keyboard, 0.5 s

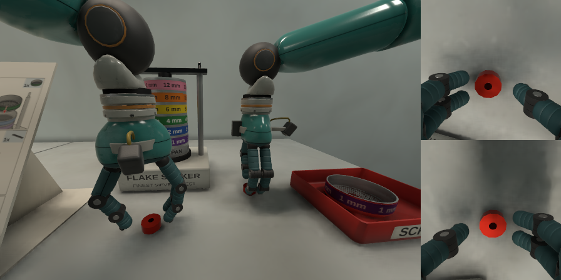R 90 166 286, 0 100 0, 5 0 -100, 44, tips 0 -31 145, 12 30 146, -12 30 147. L -98 165 185, 2 100 1, -93 2 -36, 44, tips 0 31 146, 12 -30 147, -12 -30 147. Base. Head -16 14. Camera 199, 0 25 97, 100 0 0

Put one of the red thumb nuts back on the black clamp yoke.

R> f14 x1 L> f15
